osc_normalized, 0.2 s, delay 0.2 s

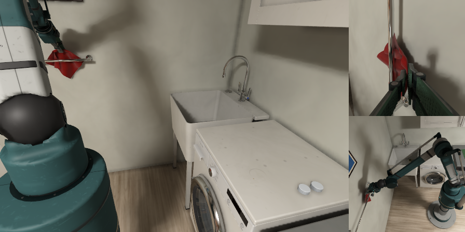R 1019 223 1251, 75 0 -66, 66 0 75, 4. Camera -434 -251 1431, 86 -20 -46, -22 -98 1

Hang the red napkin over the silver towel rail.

[-0.131, 0.003, -0.134, 0.001, 0.105, 0.002, 0.92]
